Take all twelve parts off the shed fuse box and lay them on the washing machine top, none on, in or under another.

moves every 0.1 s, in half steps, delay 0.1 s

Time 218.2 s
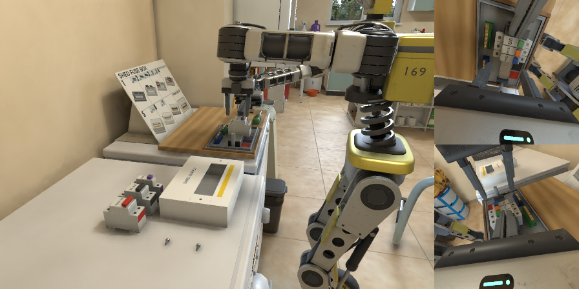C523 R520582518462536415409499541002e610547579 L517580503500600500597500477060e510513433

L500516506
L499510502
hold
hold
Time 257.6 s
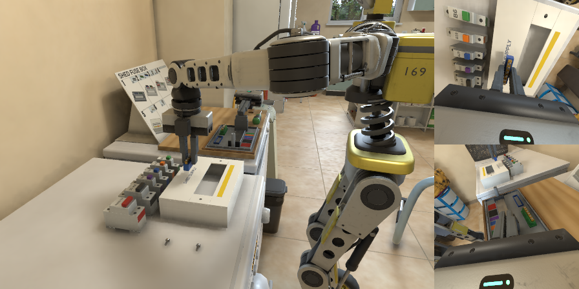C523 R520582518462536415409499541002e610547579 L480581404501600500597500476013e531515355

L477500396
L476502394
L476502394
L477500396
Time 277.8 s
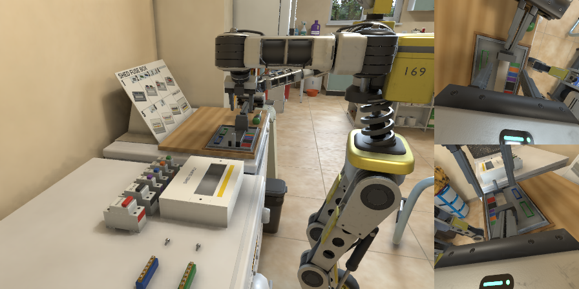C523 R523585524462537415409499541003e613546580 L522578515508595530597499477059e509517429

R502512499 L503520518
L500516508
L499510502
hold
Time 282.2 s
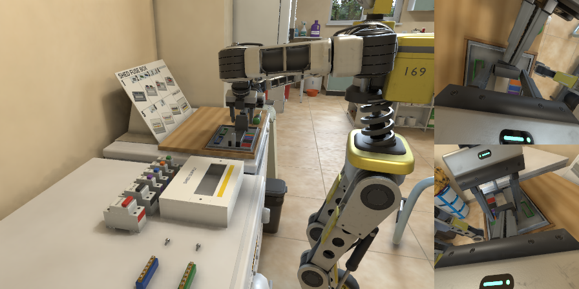C523 R523585524462536415409499541002e613546580 L522591519507595531597500476060e510524432

hold
L499500502500500500460
L501500502500500500460
L501500502500500500460
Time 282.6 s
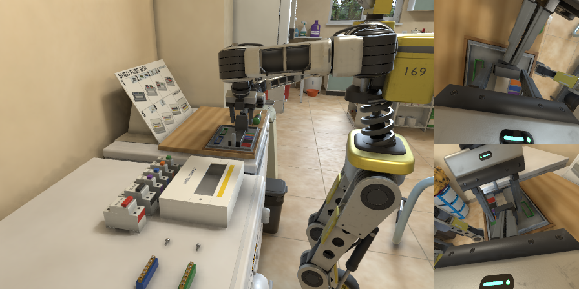C523 R523585524462536415409499541002e613546580 L522591519507595531597501476051e510524432

L500500500500500500490
L500500500500500500490
L500500500499500498490
hold
hold
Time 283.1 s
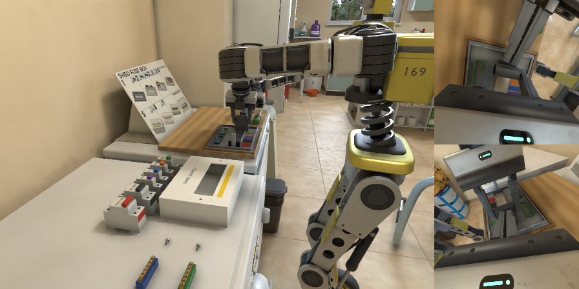C523 R523585524462536415409499541002e613546580 L522591519507595531597500476051e510524432

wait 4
L500500500
L499498498
L499496498
L499494498
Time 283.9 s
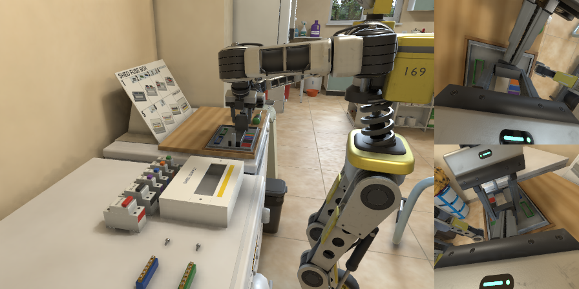C523 R523585524462536415409500541002e613546580 L522591518507595531597500476051e510524432

L499494498
L498494501
L498496501
hold
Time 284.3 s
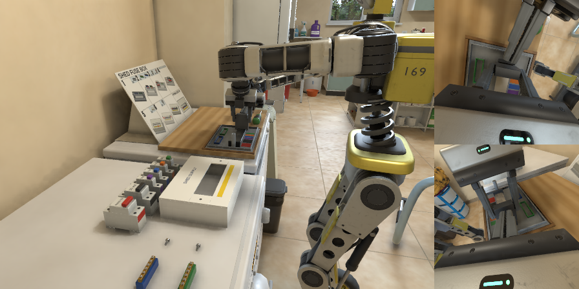C523 R523585524462536415409499541002e613546580 L522589518508595530597500476051e510523431

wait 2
L500500500
L499498498
L498492494
L498484492
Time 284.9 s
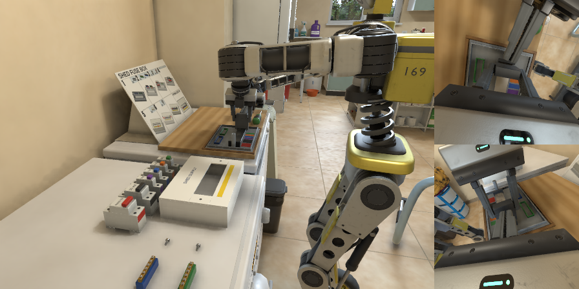C523 R523585524462536415409499541002e613546580 L522588518507595530597500476051e510523431

L497474488
L496464485
L493456481
L489452476
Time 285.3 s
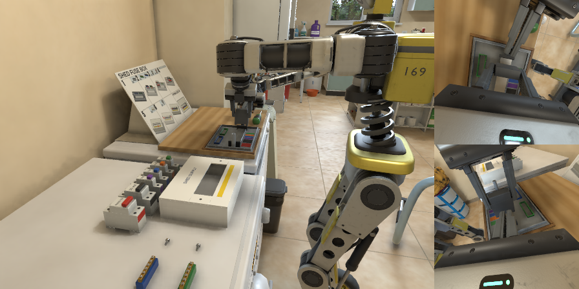C523 R523585524462536415409499541002e613546580 L521581514507595531597500476051e509519427

Re500500500 L481456468e493468467
L471464458498500501500
L456476448
L445486439
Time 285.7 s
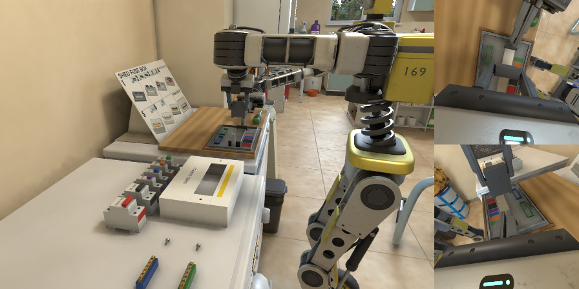C523 R523585524462536415409499541002e613546580 L515573506507595530597500477051e507513418

R502508499 L437496431
R502504499501500498505 L429502425
R502498499 L426504421
R501492502502500499520 L426504423
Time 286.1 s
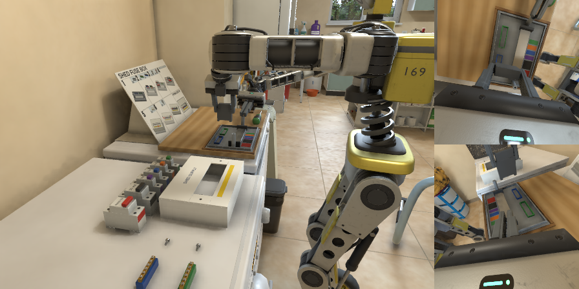C523 R523585524462536415409500541005e613546580 L503573492507595530597500476051e507514406

R503482503 L427504425
R506478507502500499519 L425506426
R511474509 L424506424
R514472513500498500520 L424504422
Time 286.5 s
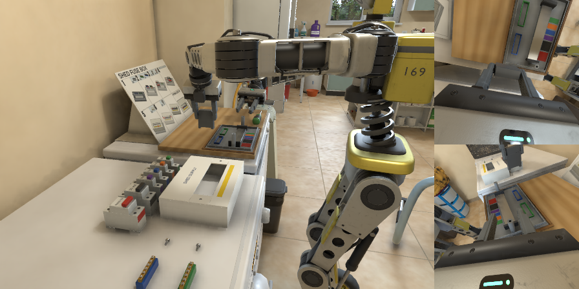C523 R525580525462538416409500541044e615543582 L485574474507595530597500476051e509516391

R521468517 L426504421
R524464520500500500519 L428508421e510502470
R527462523 L435516425e507502479
R527462523500500500520 L443524431
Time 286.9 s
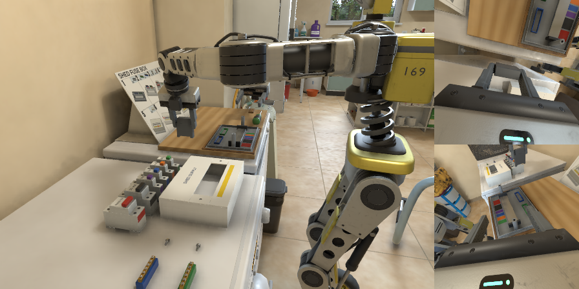C523 R530573529462538416409500541083e621538584 L470575457507595530597500476051e511517385

R527462523 L456538442
R527462523498500501507 L470546452
R527464523 L481552464
R527466521 L490554472
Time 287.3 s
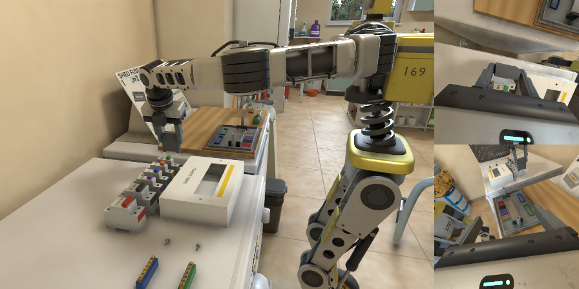C523 R535566534462537415409500541110e626534585 L463583447507595530597500476051e512520383

R522470519 L495552483
R516476514 L497544488
R511486509 L498534494
R507492509 L497528497
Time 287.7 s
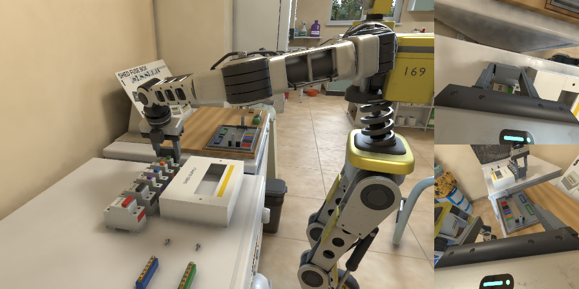C523 R539560537462537415409500541110e632530586 L462594443507595530597500476051e513525383

R503496503 L498520501
L500512500
L500504500
L500502500
